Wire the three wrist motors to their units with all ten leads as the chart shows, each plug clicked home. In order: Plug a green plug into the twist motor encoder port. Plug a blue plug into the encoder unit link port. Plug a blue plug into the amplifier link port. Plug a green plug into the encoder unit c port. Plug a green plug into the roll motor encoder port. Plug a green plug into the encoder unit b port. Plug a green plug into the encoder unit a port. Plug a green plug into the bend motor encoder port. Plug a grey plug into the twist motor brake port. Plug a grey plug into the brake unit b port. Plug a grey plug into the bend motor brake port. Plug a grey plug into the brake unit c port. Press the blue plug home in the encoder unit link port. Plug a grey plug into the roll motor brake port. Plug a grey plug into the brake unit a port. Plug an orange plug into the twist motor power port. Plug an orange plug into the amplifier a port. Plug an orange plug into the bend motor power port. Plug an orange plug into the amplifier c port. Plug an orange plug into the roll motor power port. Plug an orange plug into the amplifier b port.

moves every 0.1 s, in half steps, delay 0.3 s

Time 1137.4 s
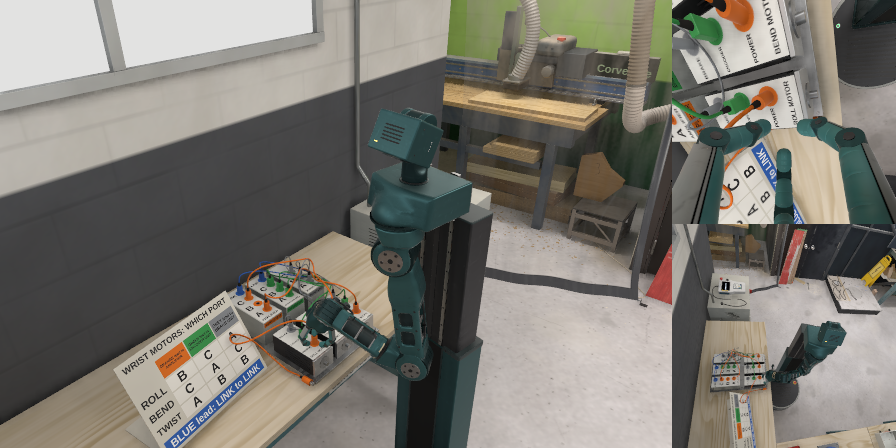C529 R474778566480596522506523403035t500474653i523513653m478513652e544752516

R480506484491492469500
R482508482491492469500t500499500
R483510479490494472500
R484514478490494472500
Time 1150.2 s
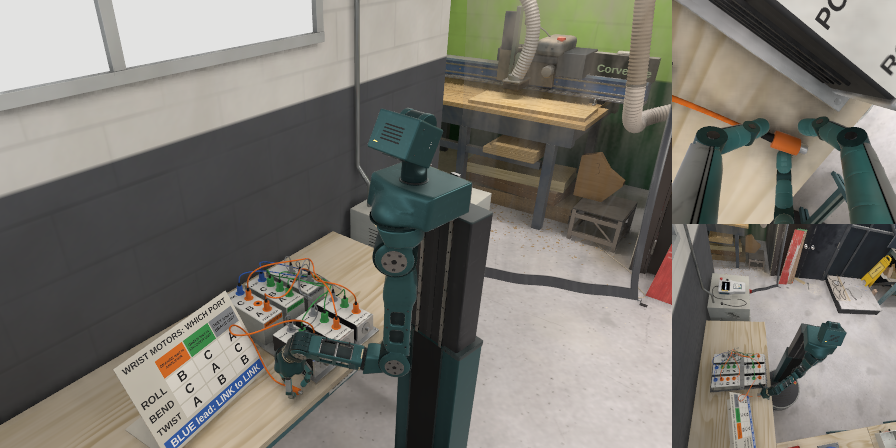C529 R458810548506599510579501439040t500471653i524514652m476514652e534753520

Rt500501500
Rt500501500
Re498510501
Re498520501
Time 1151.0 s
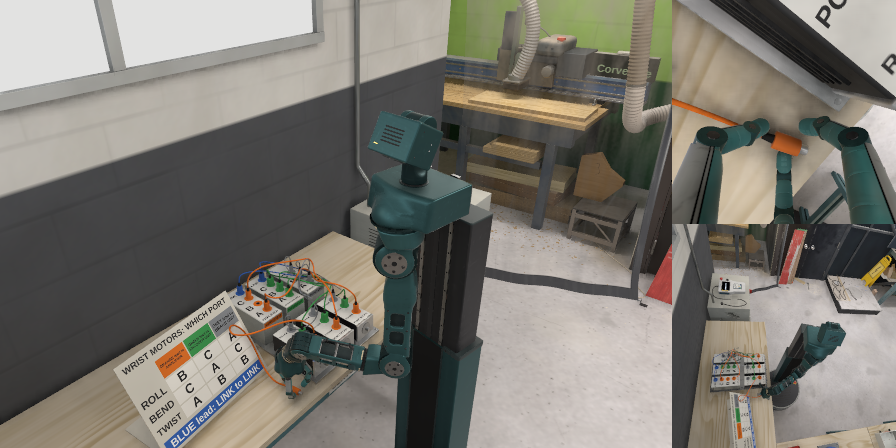C529 R458810548506599510579501439039t500472653i524514652m476514652e534755520

hold
R500500500501506493500
R500498500500512489500
R497498499499514487500
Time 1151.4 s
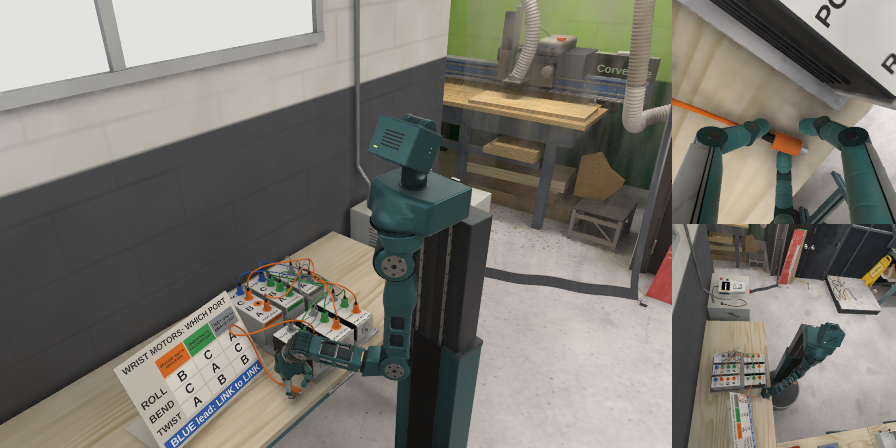C529 R458810548506599510579501439039t500472653i524514652m476514652e534757520

R497496499501512487500
R497494499500514485500
R497496497499518483500
R495496498499520481500
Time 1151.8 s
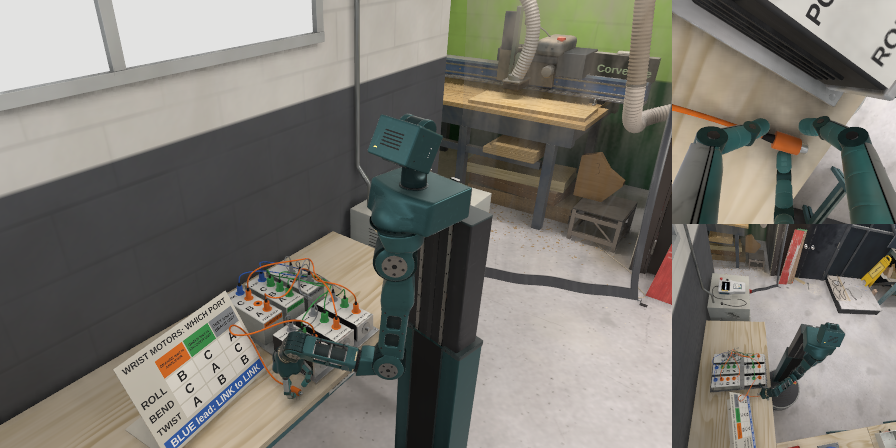C529 R458810548514599509574496433039t500472653i524514652m476514653e529757521

R497496497499520481500i499500500m501500500
R497496499499518483500
R498498501500516485500
R498498501500514485500
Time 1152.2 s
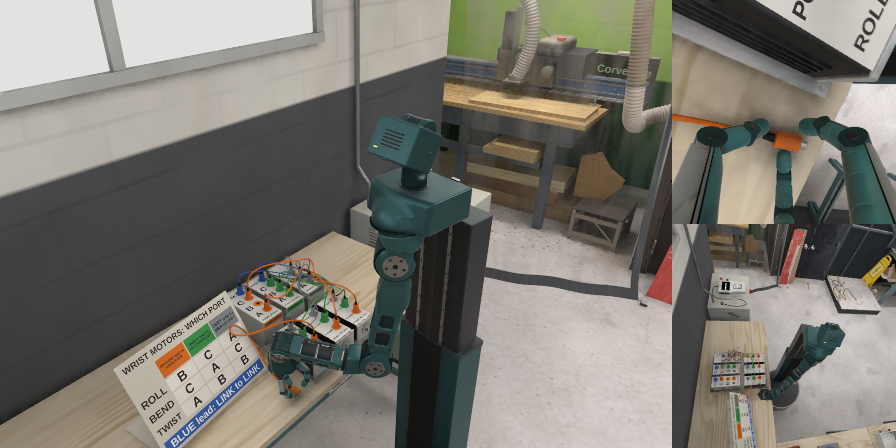C529 R458809547527596506564487424039t500472653i524514652m476514653e520756522

R498498501501514487500
R497500499499514487500
R497500499498514486500t500501500m501499500
R496500500498514486500t500504499i496497499m505497498
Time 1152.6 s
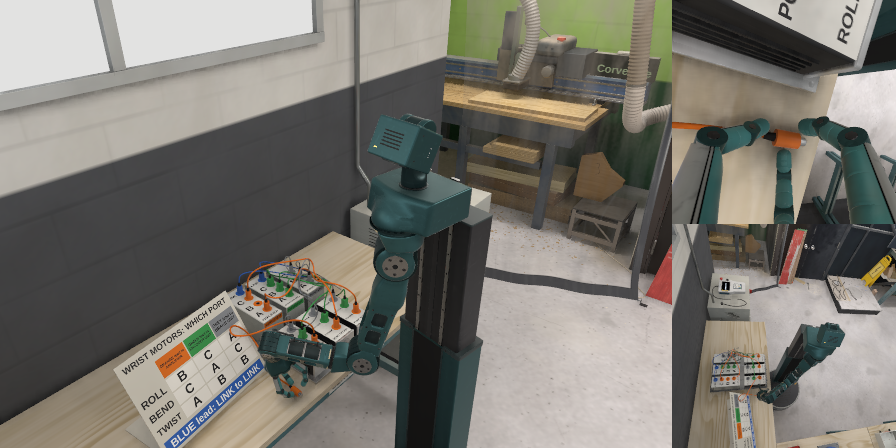C529 R458808547539592502553480417038t500472653i524514652m476514653e511754523

R496500502501514487500t500501500i499499500m501500500
R498500501501514487500
R497498499499514487500
R497498499498514486500
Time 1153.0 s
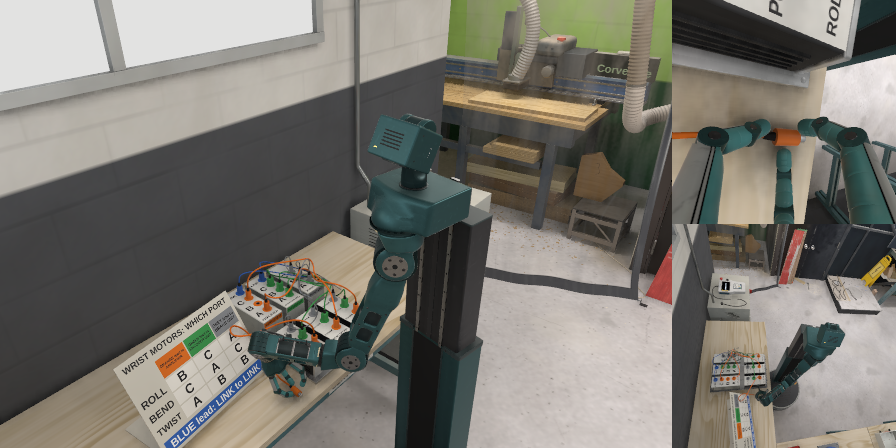C529 R457808547548588497542475413034t500474652i522513652m479512652e504752524

R498500501498514486500m501500500
R496502502500516485500t500504499i496498499m505497498
R496502500499520483500t500502500i499500500m501499500
R496502500499520483500t500503499i496498499m504498499
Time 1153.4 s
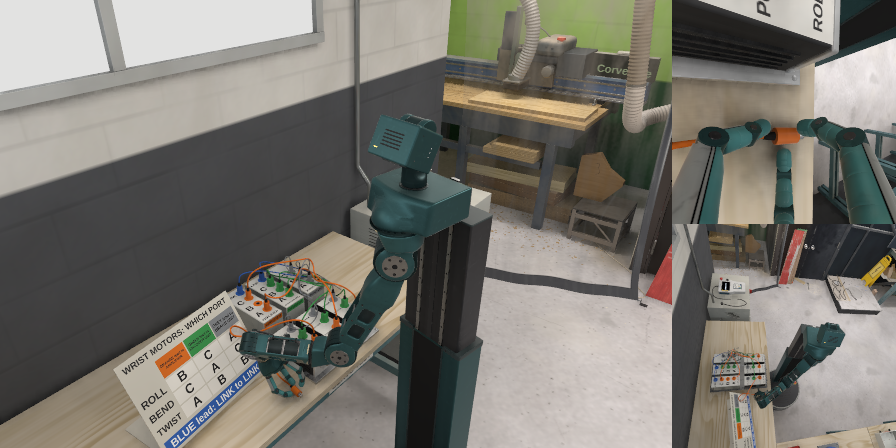C529 R457808547556582491529471409035t500474652i522513652m478513653e496749525

R496502502499518483500t500499500i501500500m499501500
R496502502500516485500t500500501i500500501m499500501
R496502500501514487500t500500501
R496502502499514487500e452466515
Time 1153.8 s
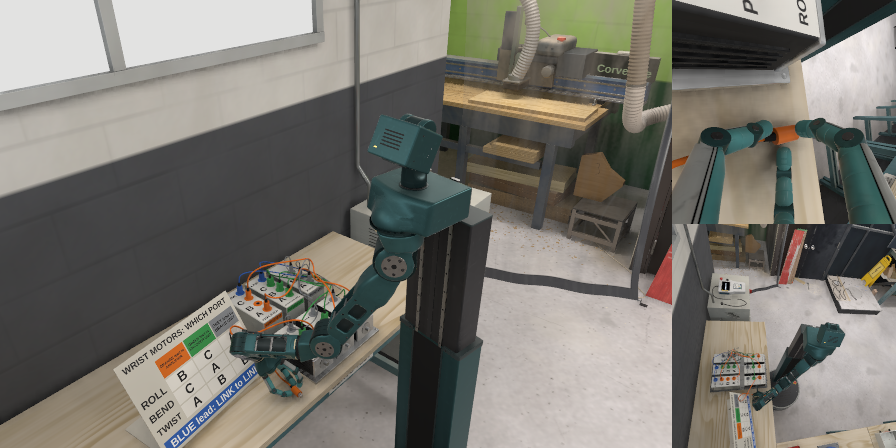C529 R457808547564575483513468406029t500476652i520511652m481511652e487744528

R498500501500512489500
R500500500500508494500
hold
R500500500
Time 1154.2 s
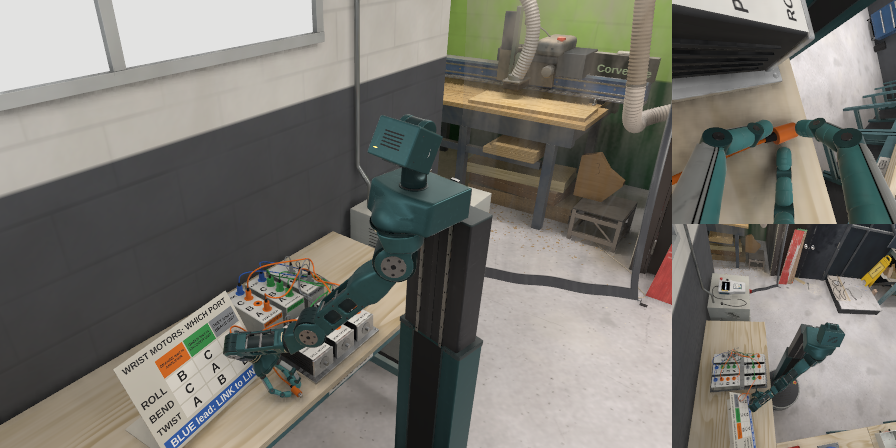C529 R456808547569568475499467406031t500476653i521512653m479512653e476736531

hold
Rt500498500i502501500m498501500
R503500501500502500500t500496500i503502500m497502500
R505500502500506500500
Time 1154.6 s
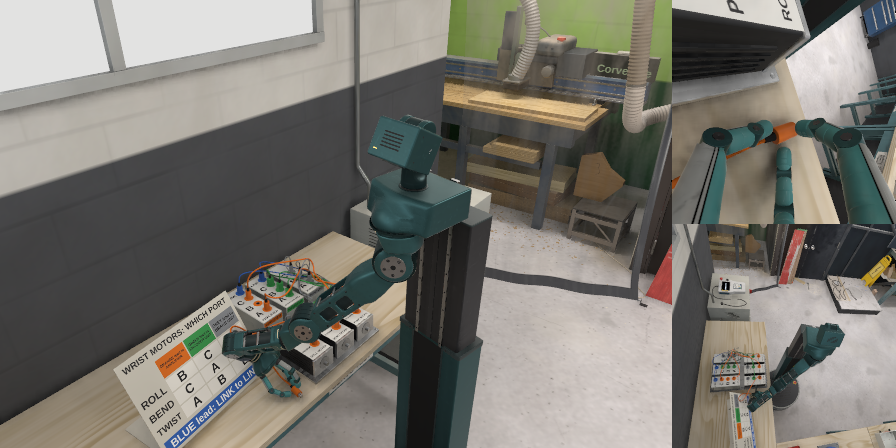C529 R456808547570567474496467406031t500476653i520512653m479512653e473733533

R506498504500508500500
R508498503500508500500
R508498503500512500500
R505500502500518500500
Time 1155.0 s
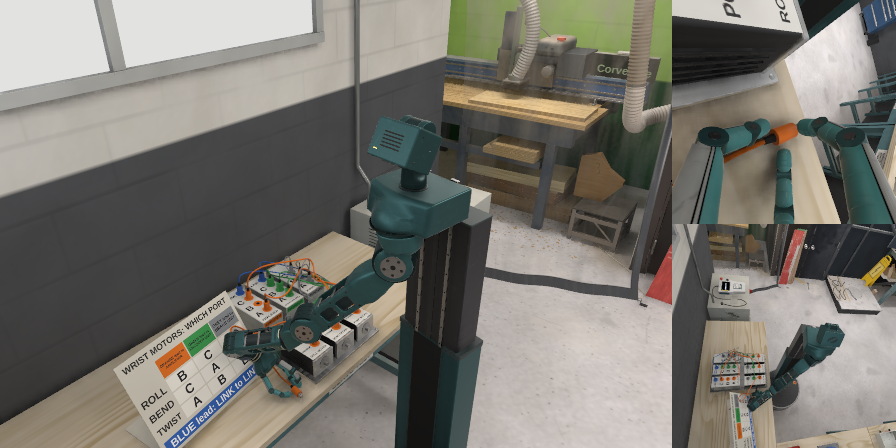C529 R457808547569567472494467406037t500473653i523513653m477513653e473734533

R503500501500522500500
R501498502500520500500
R500498500500512500500
hold
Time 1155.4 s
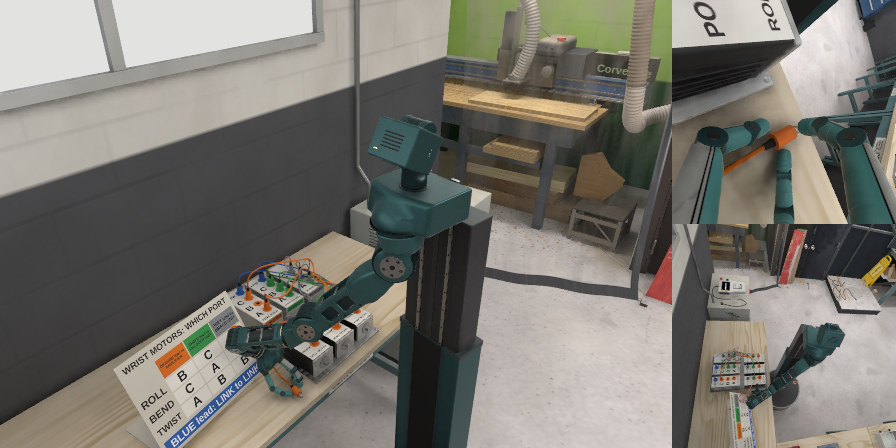C529 R458808547566567465484467407038t500472653i523514653m476514653e475735535

hold
hold
Rt500502499i498499499m502499499
R502502499500506500500t500502500i499499500
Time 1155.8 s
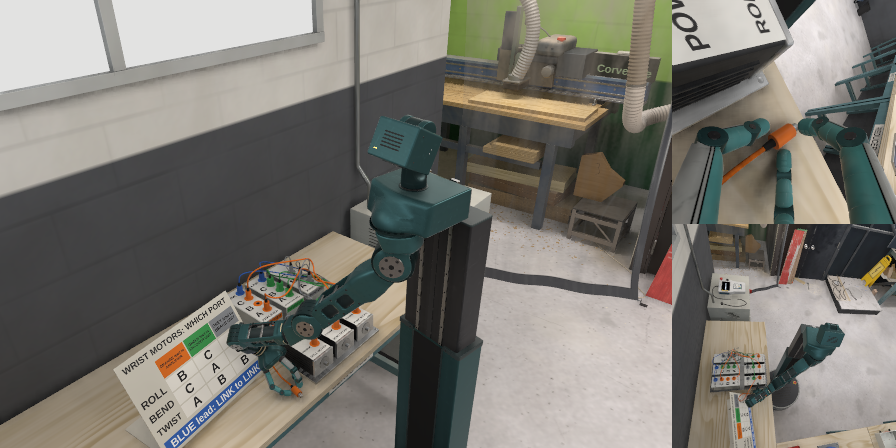C529 R458808547563567460477467408038t500472653i523514653m476514653e475734537

R502502499500514500500
R502500499500518500500
R501500497500516500500t500503500i497499500m502499500
R501500497500514500500t500503499i496498499m502499499
R501502497500512500500t500506498i492495497m507496498
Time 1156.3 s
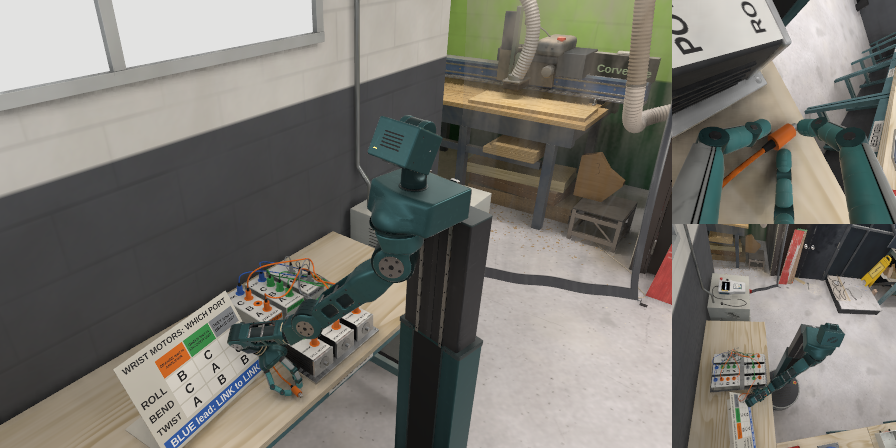C529 R458808547561567457473467410035t500474653i522513653m478513652e475734538

R501502497500512500500t500501500i499499500m500500501
R501502497500510500500t500503499i497498499m503498499
R500500500500506500500t500498501i503502501m498501501
hold
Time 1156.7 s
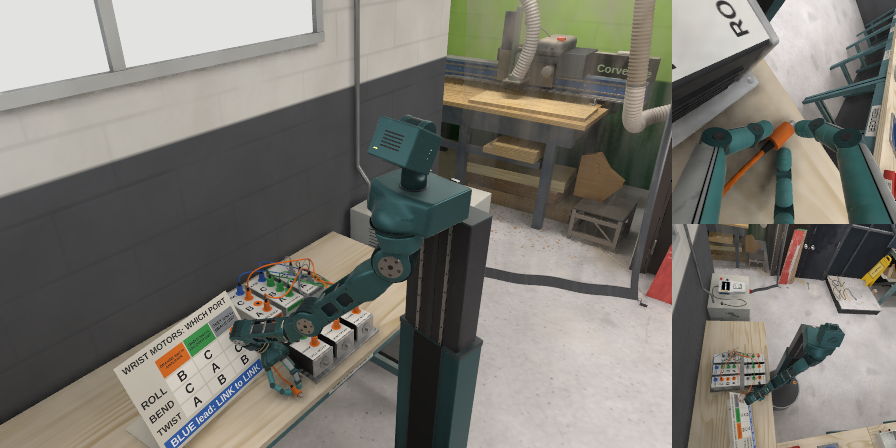C529 R458808546556567451463467413028t500478652i519511652m480511651e475734540

hold
hold
hold
hold
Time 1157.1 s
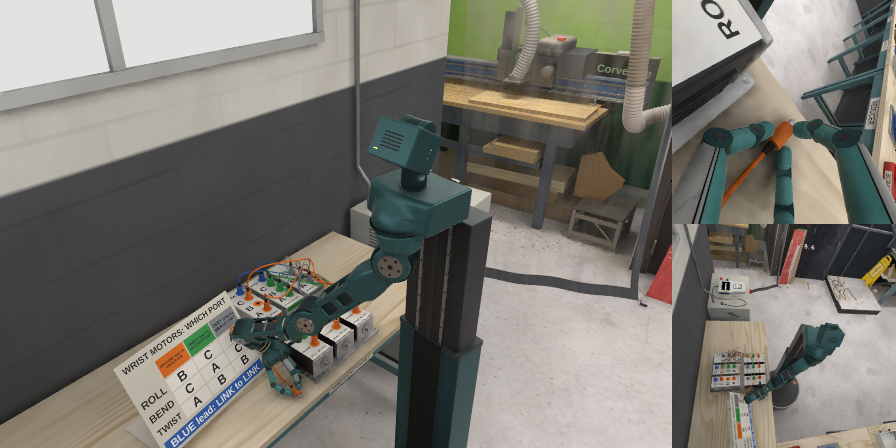C529 R458808546554567448459467415027t500478652i519511652m481511652e475734541

hold
hold
hold
hold
hold
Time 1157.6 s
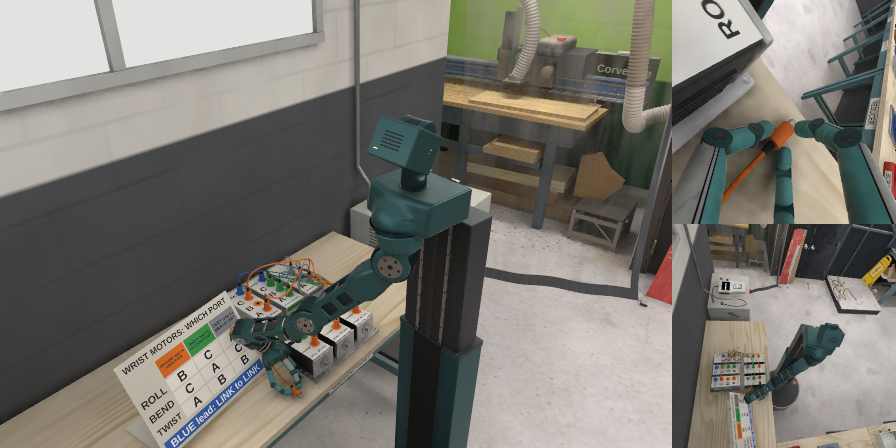C529 R458808546554567448459467415029t500477652i520511652m480511652e475734541

hold
hold
hold
hold
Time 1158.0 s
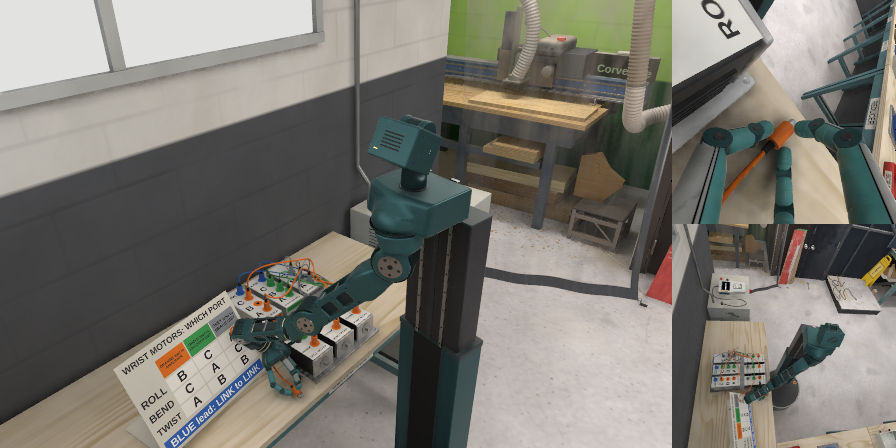C529 R458808546554567448459467415029t500477652i520511652m480511652e475734541

hold
hold
hold
hold
hold
